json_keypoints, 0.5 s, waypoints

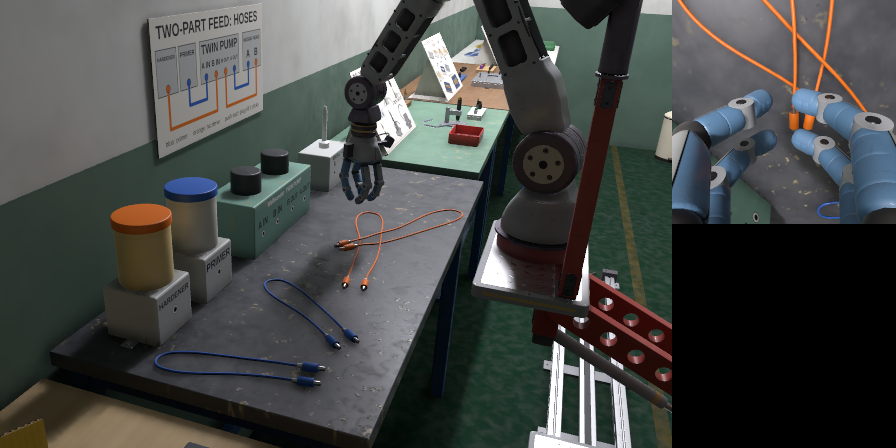R 687 -73 115, -1 0 -100, -84 55 0, 14, tips 18 -16 146, 18 14 146, -18 14 146, -18 -14 146. Base. Camera 276 1305 654, 30 -87 -39, -94 -34 4
{"arm": {"points": [687.4, -73.3, 235.5, 701.0, -82.7, 115.4, 672.5, -64.0, 115.5], "thumb": [18.4, -15.9, 146.1], "index": [18.4, 14.2, 145.6], "middle": [-18.4, 13.9, 145.7], "ring": [-18.4, -14.1, 145.7]}, "base": [0.0, 0.0, 0.000]}

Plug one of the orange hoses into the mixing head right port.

{"arm": {"points": [689.1, -51.4, 185.5, 704.7, -61.5, 65.5, 672.2, -41.4, 65.6], "thumb": [18.4, -17.2, 146.5], "index": [18.4, 17.4, 146.1], "middle": [-18.4, 17.0, 146.4], "ring": [-18.4, -17.2, 146.4]}}
